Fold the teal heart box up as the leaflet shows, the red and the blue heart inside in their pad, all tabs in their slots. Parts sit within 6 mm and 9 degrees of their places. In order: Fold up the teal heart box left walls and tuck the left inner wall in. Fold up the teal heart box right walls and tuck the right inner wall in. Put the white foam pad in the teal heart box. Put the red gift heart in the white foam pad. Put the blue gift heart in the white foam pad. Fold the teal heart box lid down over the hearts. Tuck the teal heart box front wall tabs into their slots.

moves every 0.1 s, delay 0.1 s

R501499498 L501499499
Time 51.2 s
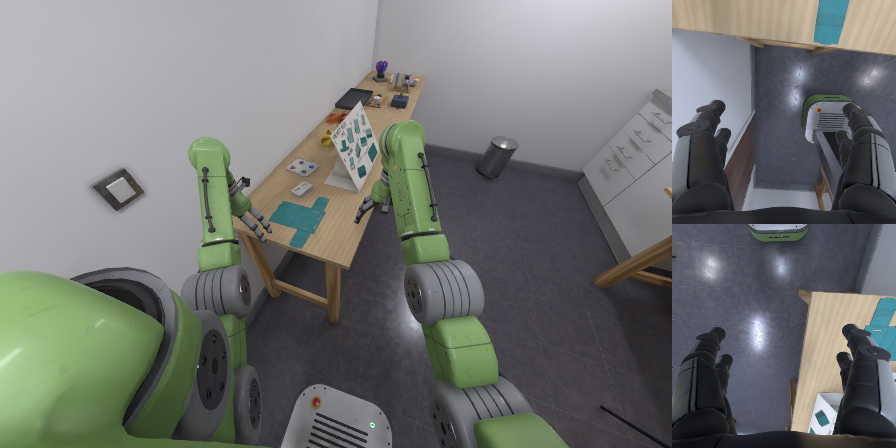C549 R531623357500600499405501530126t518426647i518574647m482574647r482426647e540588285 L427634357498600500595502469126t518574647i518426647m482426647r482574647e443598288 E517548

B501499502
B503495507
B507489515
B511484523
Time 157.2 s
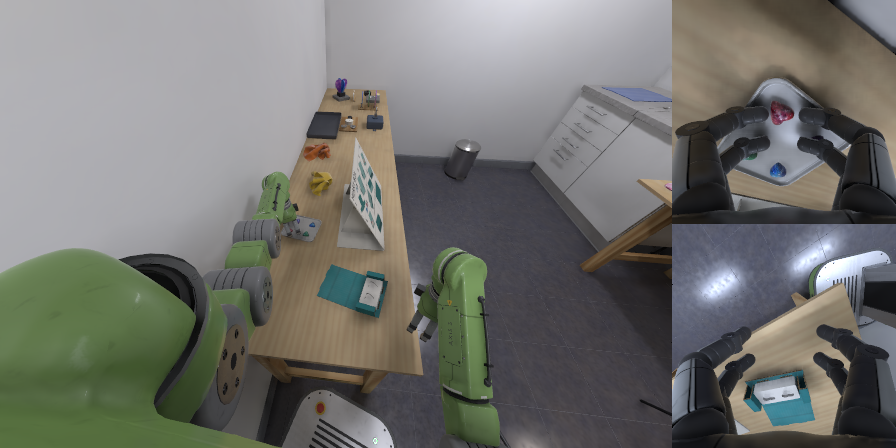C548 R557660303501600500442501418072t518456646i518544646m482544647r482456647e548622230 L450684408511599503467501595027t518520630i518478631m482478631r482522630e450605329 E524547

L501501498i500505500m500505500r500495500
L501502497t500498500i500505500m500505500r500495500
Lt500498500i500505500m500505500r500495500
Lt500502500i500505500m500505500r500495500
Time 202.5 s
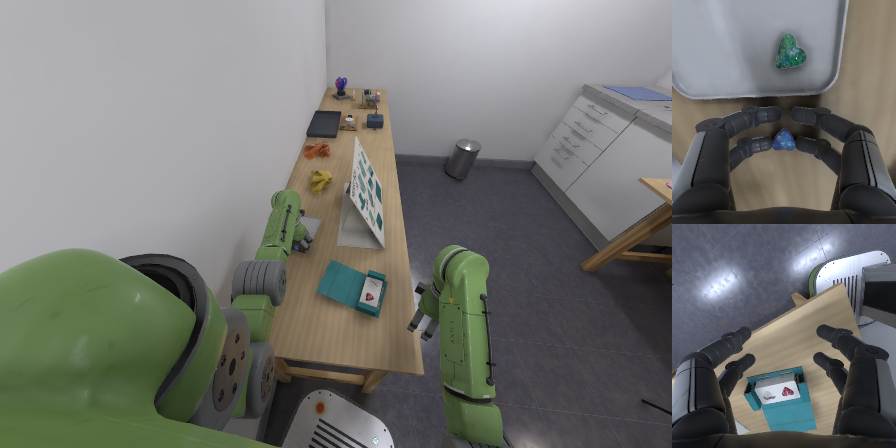C548 R557658303501600500442501418072t518456646i518544646m482544647r482456647e548620230 L459684382500600505593502464006t518513631i518491631m482480631r482520631e456610303 E524547

Lt500497500
Lt500497500
Lt500496500
hold
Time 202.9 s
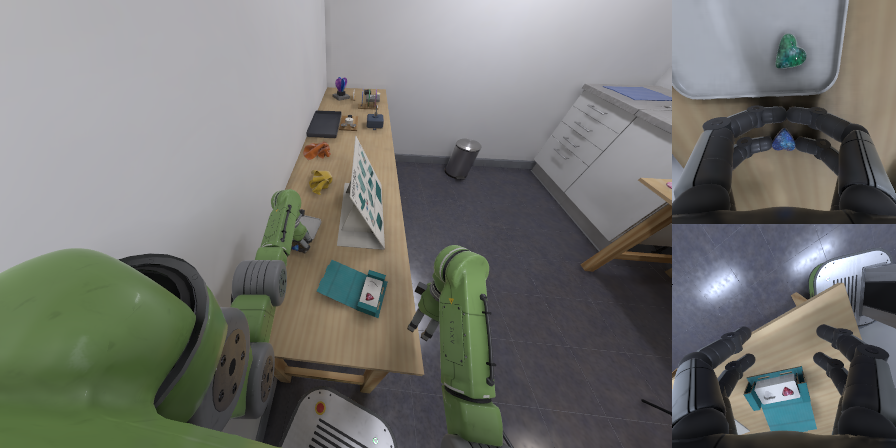C548 R557658303501600500442501418072t518456646i518544646m482544647r482456647e548620230 L459684382500600505593502464000t518509631i518495631m482480631r482520631e456610303 E524547

Lt500496500
Lt500500498i500503498m500502499r500498499
Lt500498497i500506496m500505498r500495498
hold
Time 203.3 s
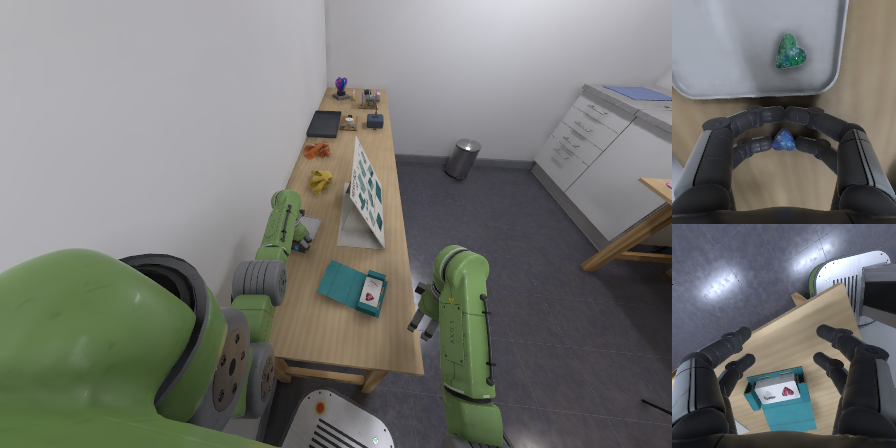C548 R557658303501600500442501418072t518456646i518544646m482544647r482456647e548620230 L459684382500600505593502464000t518508631i518495631m482481631r482520631e456610303 E524547

Lm500505498r500495498
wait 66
L501496500
L500493500502500499500
L500493502507499498500
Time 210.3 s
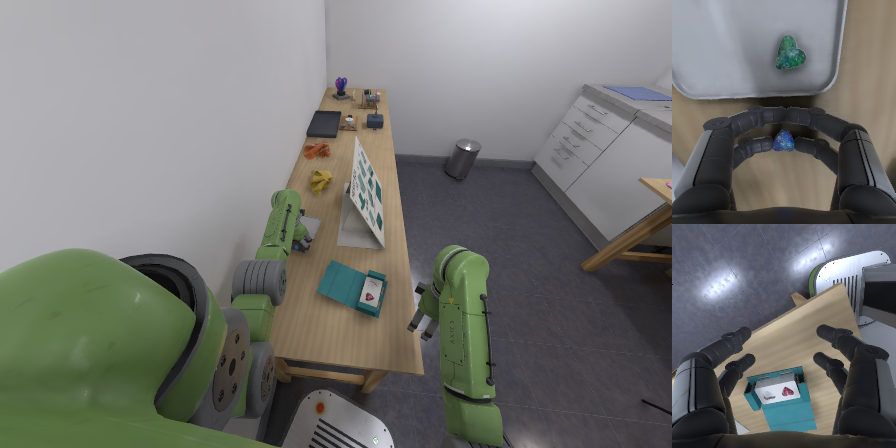C548 R557658303501600500442501418072t518456646i518544646m482544647r482456647e548620230 L460683383500600505593502464000t518508630i518496630m482482630r482519630e456609303 E524547

L499495505511498496500
L499495507514497495500
L499495508516497495500
L499496507517497495500
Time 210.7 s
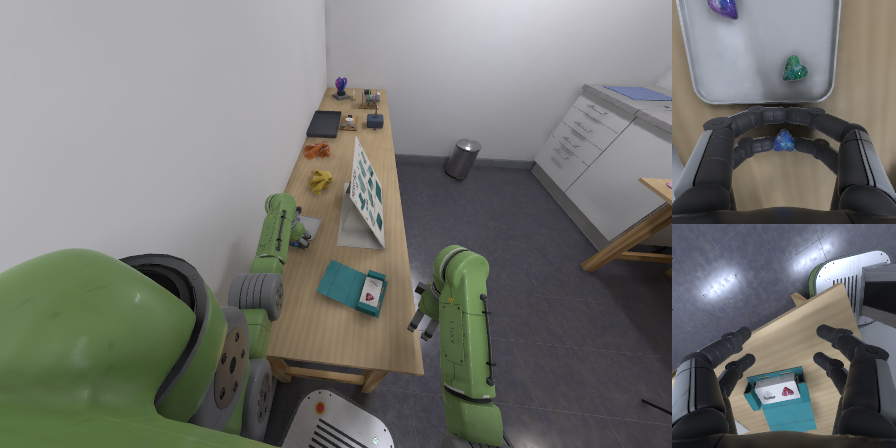C548 R557658303501600500442501418072t518456646i518544646m482544647r482456647e548620230 L459681386506597522595502467000t518508630i518496630m482482630r482519630e455612297 E524547

L499496506517497494500
L500496504517498494500
L500497503517499495500
L500498501517500495500
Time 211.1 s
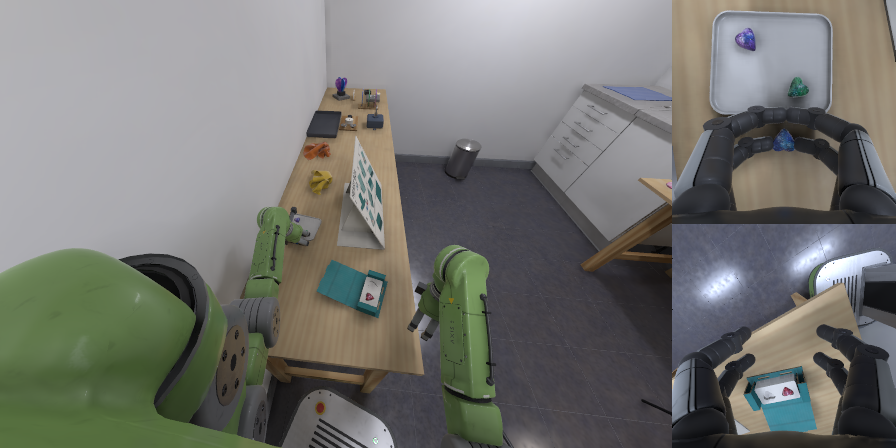C548 R557658303501600500442501418072t518456646i518544646m482544647r482456647e548620230 L459679390513588546596501471000t518508630i518496630m482482630r482519630e454618286 E524547

L500498500518500495500
L500497500518500495500
L500497500517500495500
L501498500517500495500
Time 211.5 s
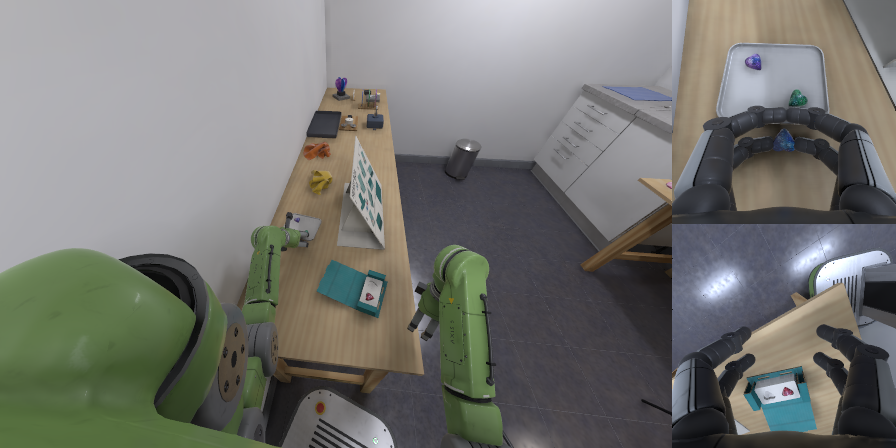C548 R557658303501600500442501418072t518456646i518544646m482544647r482456647e548620230 L459677392519572567596501472000t518508630i518496630m482482630r482519630e454624274 E524547

L501499500518500495500
L501499500518500495500
L501499500517500495500
L500500501518500494500
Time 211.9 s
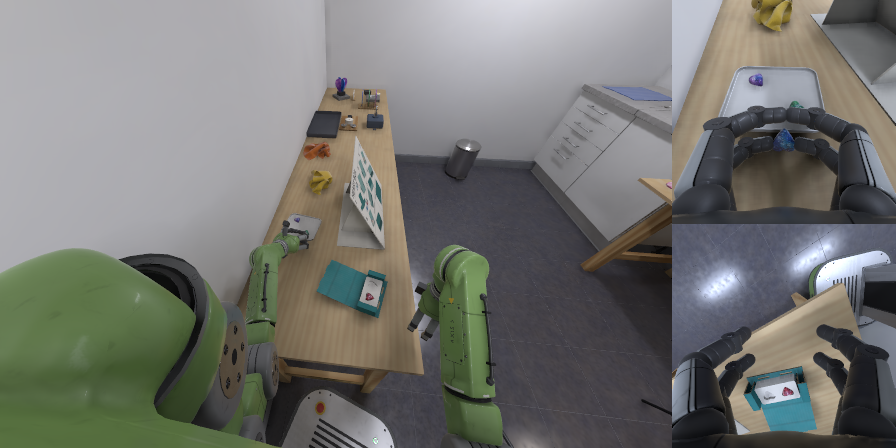C548 R557658303501600500442501418072t518456646i518544646m482544647r482456647e548620231 L460676393523551582596501472000t518508630i518496630m482482630r482519630e455630266 E524547

L500501501517500495500
L500503500514500496500
L500503499511500497500
L500502499506500498500
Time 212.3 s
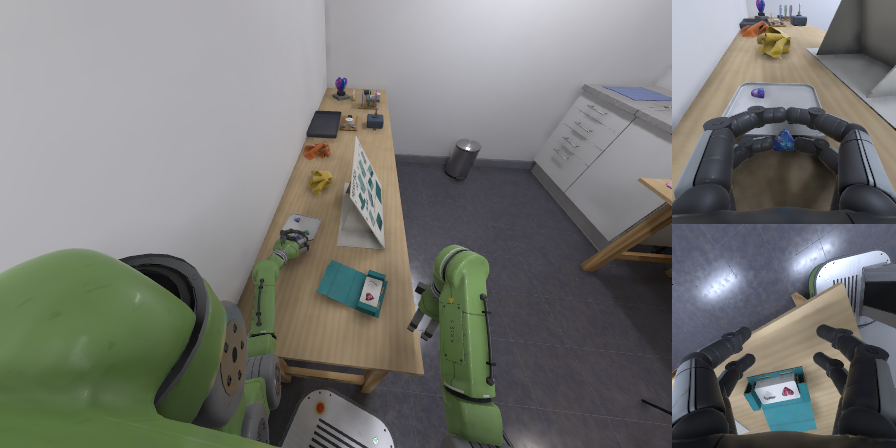C548 R557658303501600500442501418072t518456646i518544646m482544647r482456647e548620231 L460676393526530592596501472000t518508630i518496630m482482630r482519630e455638262 E524547

hold
L501499499501500500500
L501499499
hold
